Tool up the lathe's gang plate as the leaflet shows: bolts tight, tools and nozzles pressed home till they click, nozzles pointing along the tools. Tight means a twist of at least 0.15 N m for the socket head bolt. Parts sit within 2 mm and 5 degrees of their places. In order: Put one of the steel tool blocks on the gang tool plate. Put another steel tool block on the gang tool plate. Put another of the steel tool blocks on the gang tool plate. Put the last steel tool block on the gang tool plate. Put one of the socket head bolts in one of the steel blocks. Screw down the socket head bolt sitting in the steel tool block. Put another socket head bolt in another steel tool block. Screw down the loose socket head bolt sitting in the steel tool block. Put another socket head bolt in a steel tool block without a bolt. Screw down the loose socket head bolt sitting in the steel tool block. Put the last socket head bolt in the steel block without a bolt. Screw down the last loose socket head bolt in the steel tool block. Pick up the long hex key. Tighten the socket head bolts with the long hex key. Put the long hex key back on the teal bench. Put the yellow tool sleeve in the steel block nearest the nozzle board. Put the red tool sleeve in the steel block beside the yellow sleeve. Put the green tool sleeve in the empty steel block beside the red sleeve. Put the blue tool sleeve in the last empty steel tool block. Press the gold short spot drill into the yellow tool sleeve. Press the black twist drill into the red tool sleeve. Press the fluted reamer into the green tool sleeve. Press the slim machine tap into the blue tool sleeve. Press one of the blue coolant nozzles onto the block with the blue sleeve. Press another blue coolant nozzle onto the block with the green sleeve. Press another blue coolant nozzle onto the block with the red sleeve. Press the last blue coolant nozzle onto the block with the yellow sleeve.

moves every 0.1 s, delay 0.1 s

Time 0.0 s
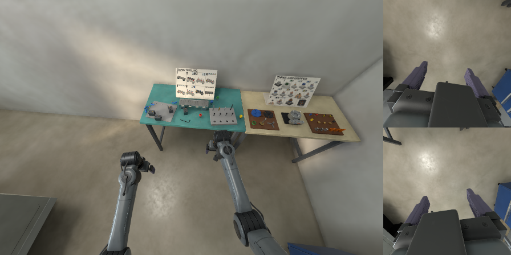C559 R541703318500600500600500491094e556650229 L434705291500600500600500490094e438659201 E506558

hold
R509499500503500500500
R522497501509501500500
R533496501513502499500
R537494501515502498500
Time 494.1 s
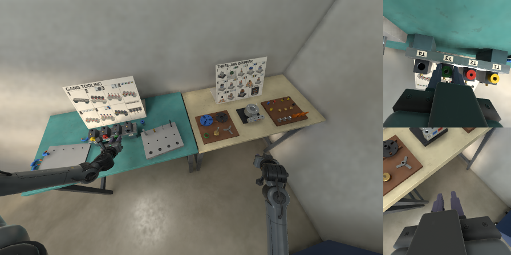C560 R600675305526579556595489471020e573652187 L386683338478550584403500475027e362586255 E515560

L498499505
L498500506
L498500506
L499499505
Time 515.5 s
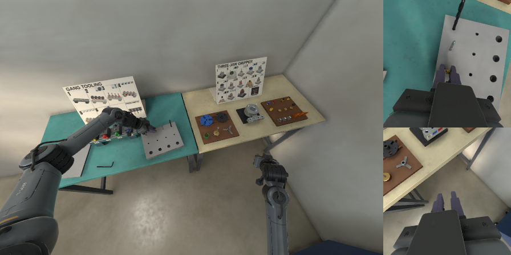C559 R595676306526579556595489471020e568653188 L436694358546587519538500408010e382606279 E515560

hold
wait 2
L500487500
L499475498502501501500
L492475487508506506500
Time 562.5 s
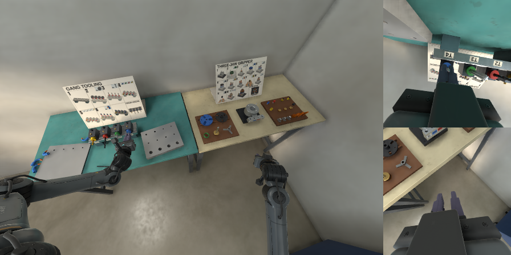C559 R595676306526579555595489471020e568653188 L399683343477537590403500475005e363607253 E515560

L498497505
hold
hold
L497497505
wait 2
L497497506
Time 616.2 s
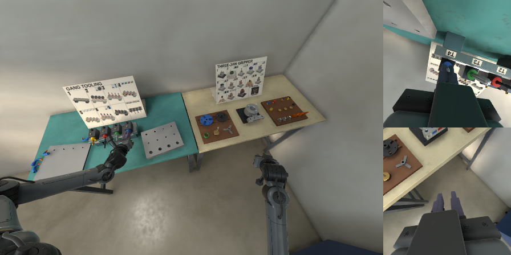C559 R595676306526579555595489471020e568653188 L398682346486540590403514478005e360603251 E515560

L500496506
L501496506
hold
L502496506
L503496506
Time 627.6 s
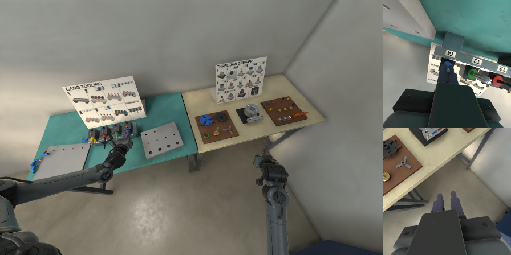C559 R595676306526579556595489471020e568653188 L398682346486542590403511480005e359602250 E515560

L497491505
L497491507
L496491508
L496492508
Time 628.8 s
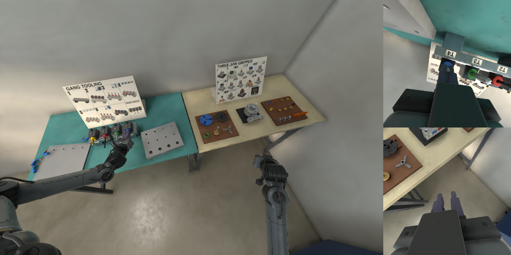C559 R595676306526579555595489471020e568653188 L398682346486540590403512479005e360603251 E515560

L500497505
L501497504
L502497505
hold
L503497505502502499500
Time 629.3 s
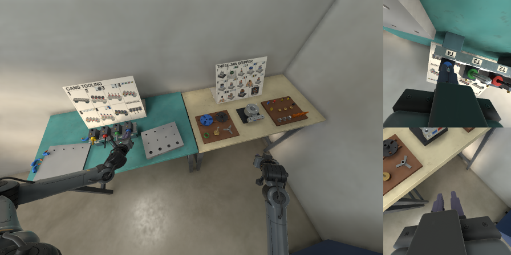C559 R595676306526579555595489471020e568653188 L398682346485541590403511479005e360603251 E515560

L505497506
L505498506
L506498506
L507499506
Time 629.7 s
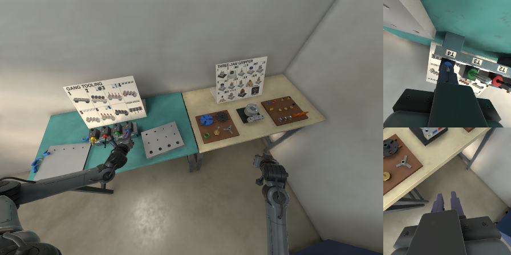C559 R595676306526579555595489471020e568653188 L398682346485540590403512478005e360603251 E515560

L508500506
L508500506
L505499505501502500500
L504499505
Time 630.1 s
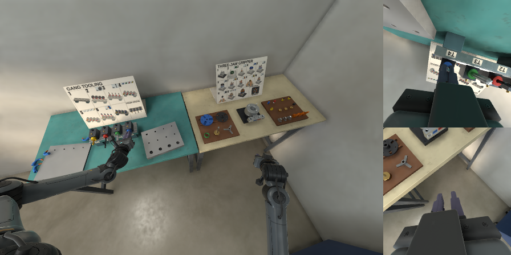C559 R595677306526579555595489471020e568653188 L399682346484540590403511478005e361604251 E515560

L504499504501502499500
hold
hold
L506500503
L507502502
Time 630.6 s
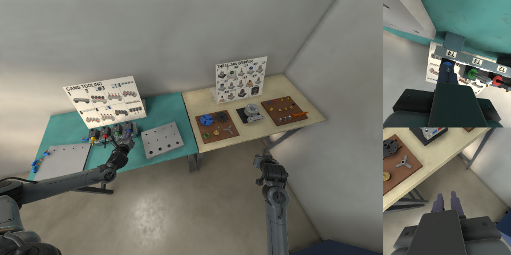C559 R595676306526579555595489471020e568653188 L398682346483540590403511477005e361604251 E515560

L507503501
L506503502
L505503502500503500500
L503502502
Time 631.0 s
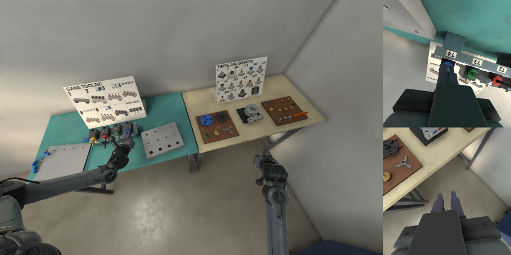C559 R595676306526579556595489471020e568653188 L398682346483539591403511477005e361605251 E515560

L502501502499503500500
L501500502499503501500
L500499501
L500498502
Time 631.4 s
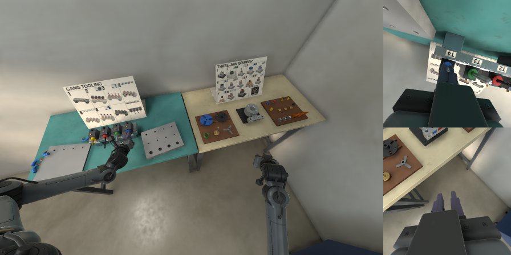C559 R595676306526579556595489471020e568653188 L398682346483540590403510478005e361604251 E515560

L500498502
L499498503
hold
hold
L499499503
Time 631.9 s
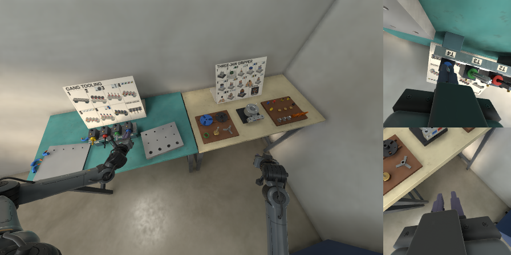C559 R595676306526579555595489471020e568653188 L398682346484541590403510479005e360603251 E515560

L498500503
L497500503
L496500503
L495500503
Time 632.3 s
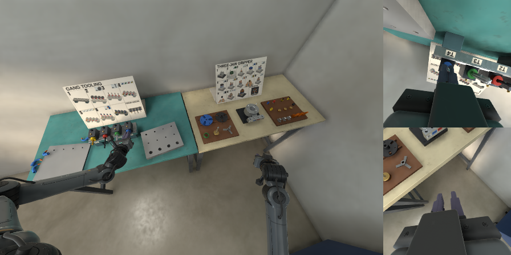C559 R595676306526579556595489471020e568653188 L398682346485540590403511479005e360603251 E515560

L495501502
L494500502
L492500502
L491500501
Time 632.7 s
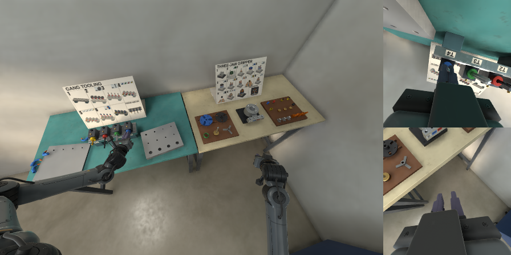C559 R595676306526579556595489471020e568653188 L397682346486540591403511480005e360603250 E515560

L491499501
L490499501
L491498500501499501500
L493498499501499500500
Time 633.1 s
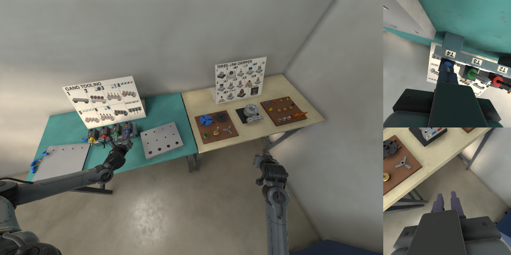C559 R595676306526579556595489471020e568653188 L397682346486540591403512480005e359602250 E515560

L495498499501499499500
L496498500501499499500
L496498502502499499500
L496498503502500498500
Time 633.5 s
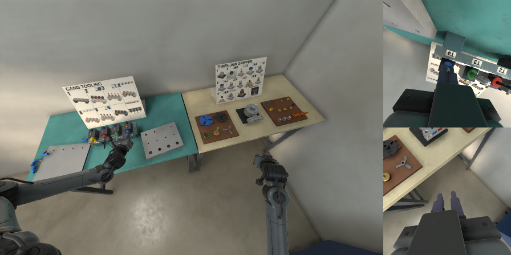C559 R595676306526579556595489471020e568653188 L398682346486540591403515479005e359603250 E515560

L495498504
L496498504501500499500
L497498504
L498498504501500500500
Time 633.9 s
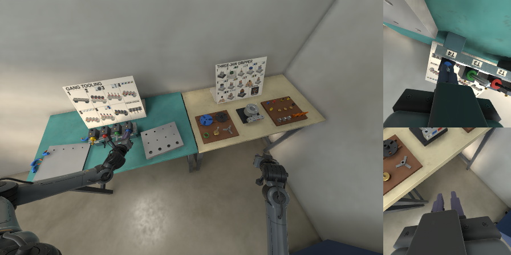C559 R595676306526579555595489471020e568653188 L398682346488540591404518479005e359602250 E515560

L498498504501500499500
hold
L498497504
L498496504
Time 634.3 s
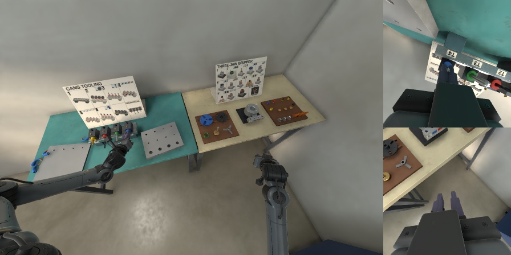C559 R595676306526579555595489471020e568653188 L398682346488540591404519479005e359602250 E515560

hold
L498495504
L499494505
L500494505
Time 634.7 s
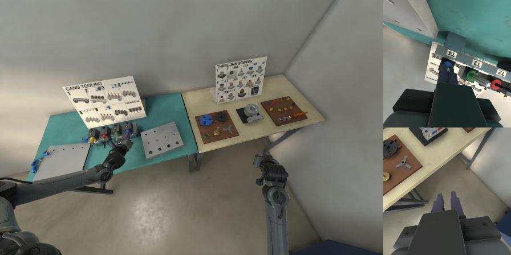C559 R595676306526579555595489471020e568653188 L398682346488540591404519478005e359602250 E515560

L500493506
L501493506
L502493507503501500500
hold
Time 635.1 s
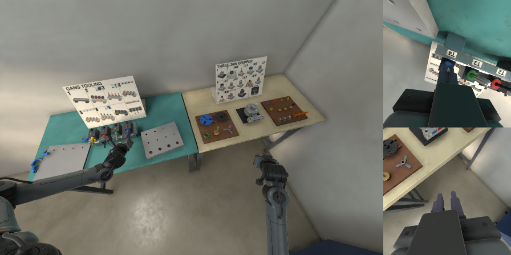C559 R595676306526579555595489471020e568653188 L398681346487541590404518478005e359602250 E515560

L502493507
L503494507
L503494507503501501500
L503493508
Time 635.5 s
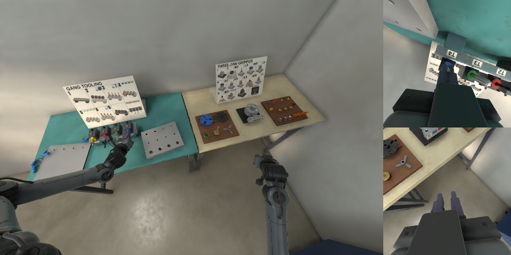C559 R595676306526579555595489471020e568653188 L398681346486541590404517477005e360602251 E515560

L503493508503502499500
L504494507504502497500
L503495507
L502496507
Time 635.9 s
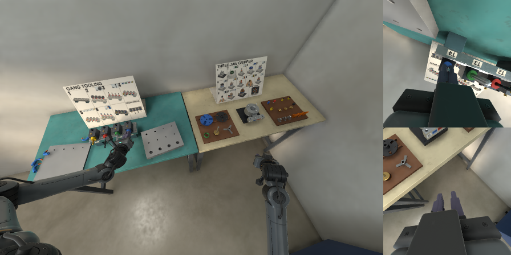C559 R595676306526579555595489471020e568653188 L398681346486540590404518477005e360603251 E515560

hold
hold
L500498503500500500500
hold
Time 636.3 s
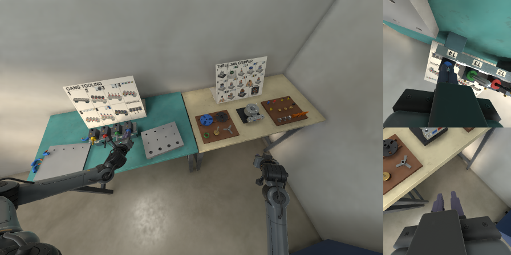C559 R595676306526579555595489471020e568653188 L398681346486540591404519477005e360603250 E515560

hold
hold
L500498501500500500500
hold
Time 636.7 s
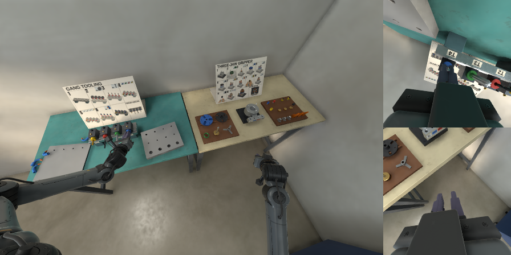C559 R595676306526579555595489471020e568653188 L398682346486541590405519476005e360603250 E515560

hold
hold
L500498501500500500500
hold
hold
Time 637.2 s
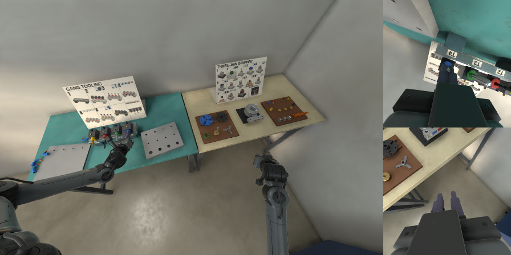C559 R595676306526579556595489471020e568653188 L398681346485541590405518476005e360603250 E515560

hold
L499499501500500500525
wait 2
L500501500
hold
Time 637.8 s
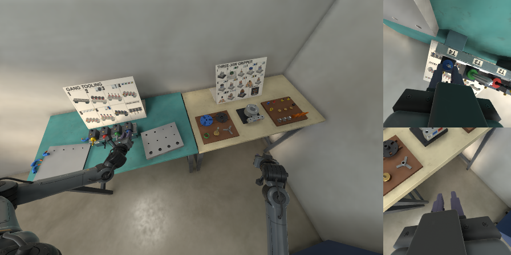C559 R595676306526579556595489471020e568653188 L398681346485541590405519476030e360602250 E515560

hold
hold
L501494499502503501500
L503486498503503501500
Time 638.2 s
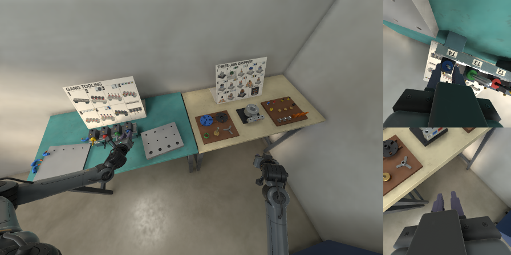C559 R595676306526579556595489471020e568653188 L398681346486541590405518476030e360603250 E515560

L503482495
L503480492
L501482492
L500487493
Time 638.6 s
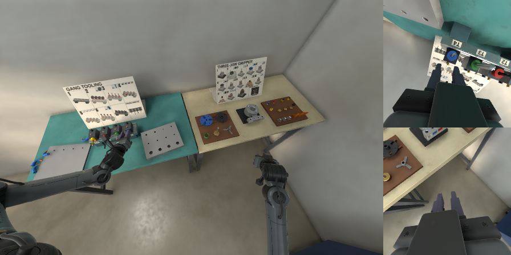C559 R595676306526579556595489471020e568653188 L399673343487539591404518479030e357598249 E515560

L501492495
L501496498
hold
hold
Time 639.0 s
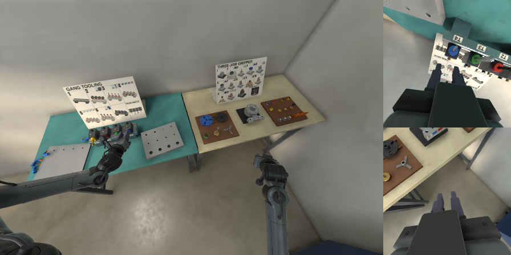C559 R595676306526579556595489471020e568653188 L399670342487539591404518479030e356595249 E515560

hold
R500489500 L511498502500498494500
R500477500 L522497505500496488500
R500465501 L527497507500494485500
R500458501 L529496508500493484500
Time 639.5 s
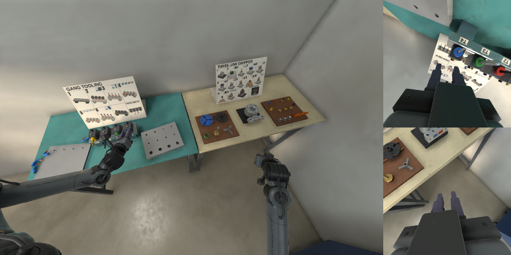C559 R595671306526579556595489471020e568653189 L404669343488540591407527476030e357597249 E515560

R500454500 L529495508499493484500
R500453500 L529495507499493483500
R500455501 L528495506500493483500
R500458501 L528494506500493484500
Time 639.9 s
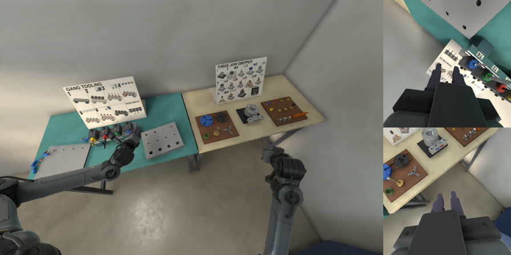C559 R595651306526579556595489471020e564653198 L417667346488544589420549466030e361604252 E515560

R500467500 L527493506499493484500
R500478500 L525492505499493484500
R500489500 L523491504499493484500
R500497500 L522491504499493485500
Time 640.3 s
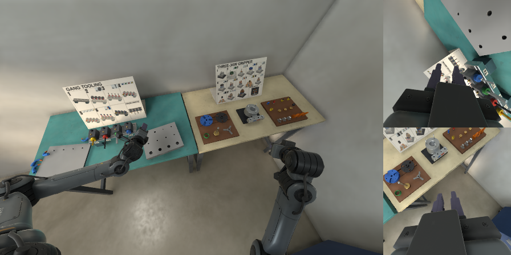C559 R595637306526579556595489471020e564651208 L429664349490547588439566457030e366611254 E515560

L520491504499493485500
L519490503499493486500
L518490503499492486500
L518489503499492484500
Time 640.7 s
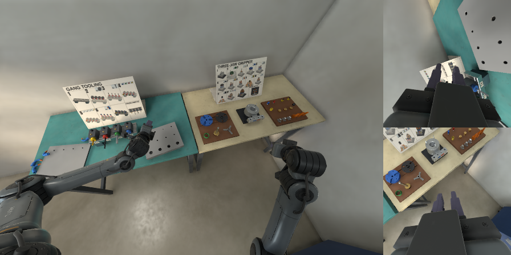C559 R595636306526579556595489471020e564651209 L438660350492550586460577451030e370616255 E515560

L518488503498492484500
L516488502498491485500
L515488502498491485500
L513488501498492485500
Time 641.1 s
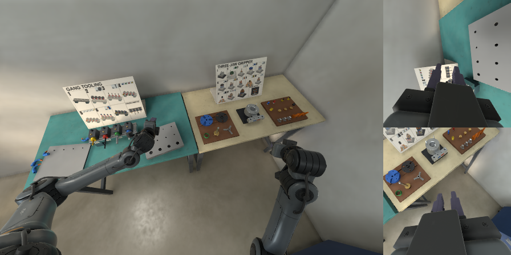C559 R595636306526579556595489471020e564651209 L446655351493554584487583445030e376624255 E515560

L511489500498492486500
L510489500498492487500
L509489501498491486500
L508488500498490485500
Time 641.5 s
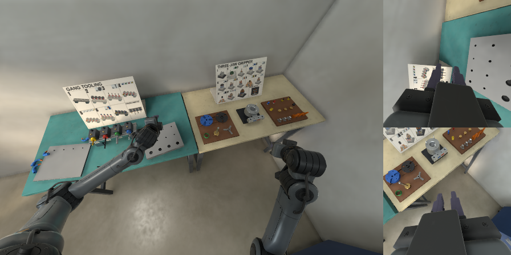C559 R595636306526579556595489471020e564651209 L451650352495558581512581442030e385633252 E515560

L507489499498490485500
L506489499497490486500
L504490498497490486500
L503490498497490487500
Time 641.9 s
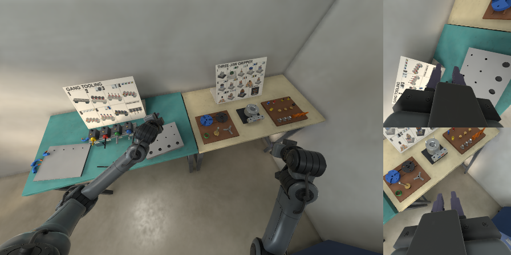C559 R595636306526579556595489471020e564651209 L454645351496563578539573443030e395640250 E515560

L502491498497490487500
L502491498497490487500
L501492497497490487500
L500493496496490487500
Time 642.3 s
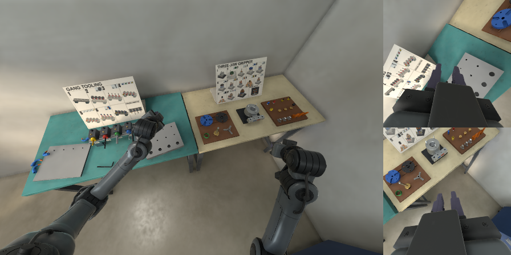C559 R595636306526579556595489471020e564651209 L455641350498567574561559448030e403643250 E515560

L499494495496489487500
L498495495496488487500
L496495495495488487500
L497496494495489487500
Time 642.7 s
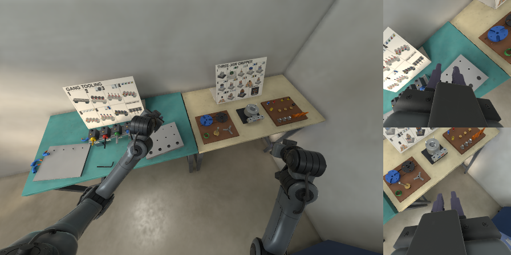C559 R595636306526579556595489471020e564651209 L455638348500571570580542457030e407645251 E515560

L497497493495489488500
L496497493495488488500
L496497494495489489500
L497498495495491490500
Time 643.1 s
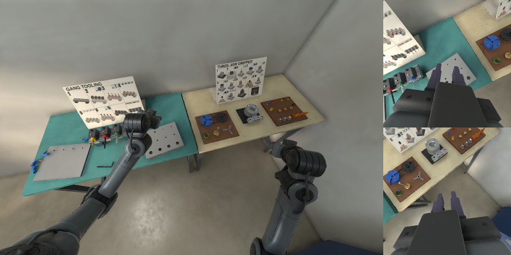C559 R595636306526579556595489471020e564651209 L453636345503576565593522470030e410645252 E515560

L498499497497495494500
hold
hold
hold
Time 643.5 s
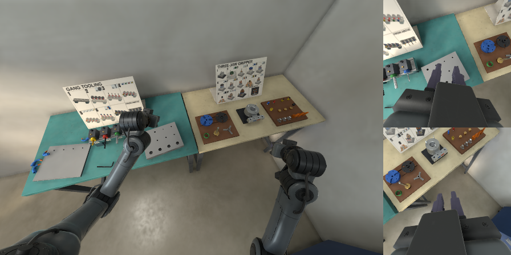C559 R595636306526579556595489471020e564651209 L452636344505579561597512478030e412646252 E515560

B499503502
B494514509
B487527518
R495502500500500500500 B481539525
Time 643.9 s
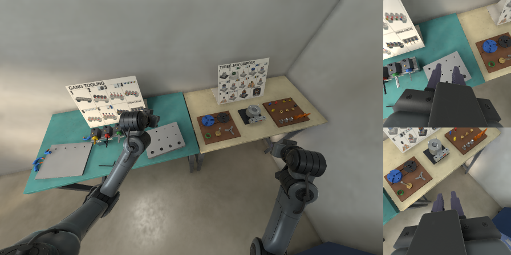C559 R594637306526579556595489472020e565653208 L452637343504579561597512478030e413647251 E515560

B477547530
B476549532
R499500499 B477546530
B481539525
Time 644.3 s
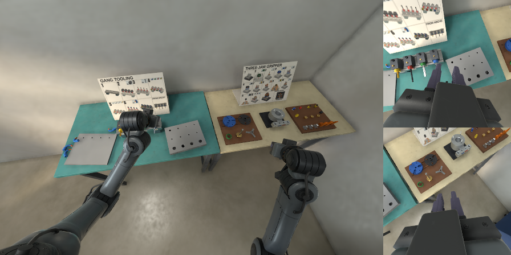C559 R588636307526579556595489472020e562651208 L446635343504579561597512478030e410645253 E515560

B487528518
B493514510
B497508506
B496515509
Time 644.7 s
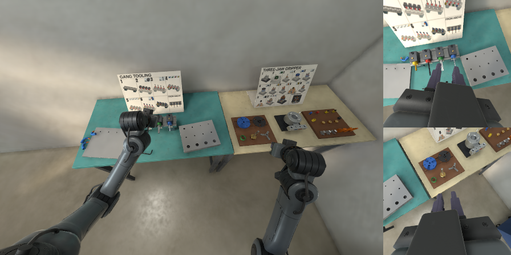C560 R596636306526579556595488471020e567651208 L453636343504579561597512478030e414646251 E515560

B492529518
B488542526
B485550531
B484552532
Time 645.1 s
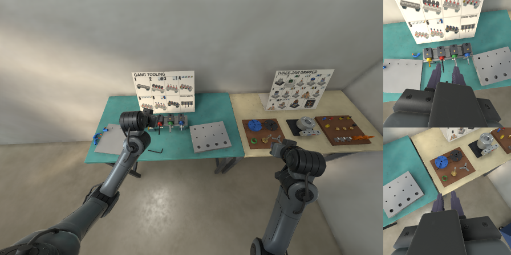C559 R590636308526579556595489472020e564651209 L447636344504579561597512479030e412646253 E515560

B485549530
B487541525
B491529517
B496514508
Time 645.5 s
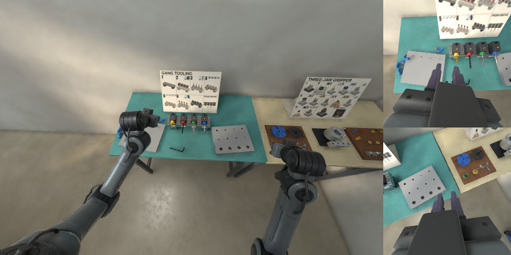C560 R591635305526579556595489471020e563650207 L448634343505579561597512477030e411644251 E515560

hold
hold
hold
hold
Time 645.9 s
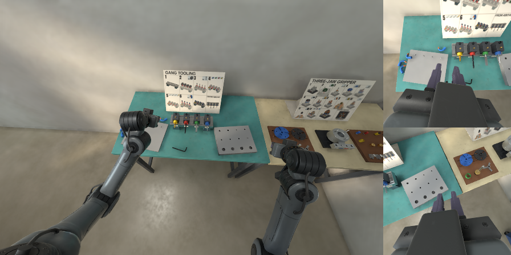C559 R593637301527579555595488470020e561652204 L450637340505579561597512477030e409647248 E515560

hold
hold
hold
R500503500 L500503500
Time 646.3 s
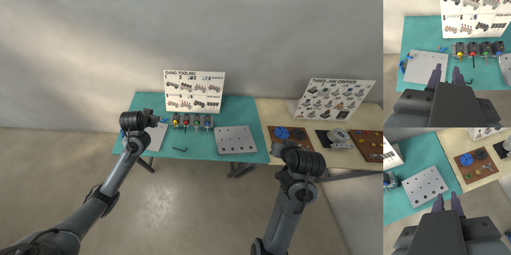C559 R592637301527579556595489470020e561652204 L450637340505579561597512477030e409647248 E515560

R500510500e500509500 L500510500e500509500
R500518500e500518500 L500518500e500518500
R500523500e500522499 L500523500e501522499
R500523500e500521498 L500523500e501522497
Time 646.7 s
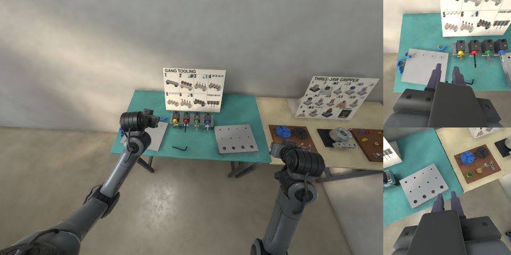C560 R595638304527579555595489470020e564651206 L453638343505579561596512477030e412646251 E515560

R500522500e500521498 L500522500e500521498
R500520500e500520500 L500520500e500520500
R500520500e500520500 L500519500e500520500
R500520500e500520500 L500519500e500520500
